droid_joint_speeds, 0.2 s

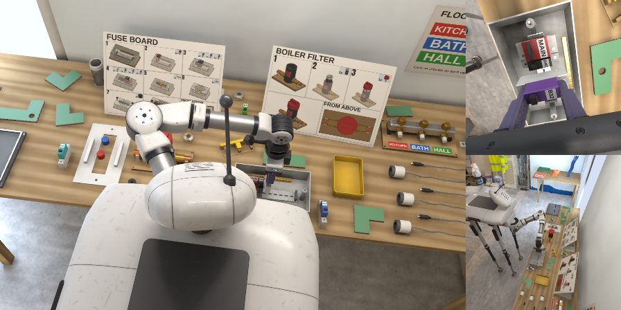R joints -42 106 88 127 76 82 5, 588 -150 1002, 0 0 -100, 100 0 0, 44. Torso joints 686. Base. Camera -199 -62 2237, 56 3 -83, 12 -99 5

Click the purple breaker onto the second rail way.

[0.00, -0.03, 0.06, 0.01, 0.06, -0.03, 0.00, 0.69, 0.000, 0.000, 0.000, 0.00]
